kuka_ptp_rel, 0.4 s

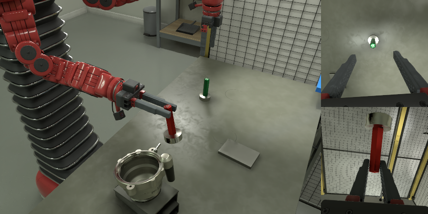R joints 28 8 -28 27 -5 -20 -49, 779 -233 280, 100 5 -7, -5 100 -5, 22. L joints 42 36 -22 4 15 -39 8, 680 239 236, 0 0 -100, 0 100 0, 80. Torso joints 731. Camera 1054 -709 713, -42 67 -61, 85 53 -1

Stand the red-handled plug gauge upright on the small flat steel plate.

R: PTP_REL {A1 0.11, A2 2.52, A3 -0.02, A4 -5.64, A5 -8.96, A6 4.03, A7 13.91}
R: GRIP(0.0)
L: PTP_REL {A1 0.05, A2 -0.03, A3 -0.03, A4 0.07, A5 -0.02, A6 -0.06, A7 0.05}
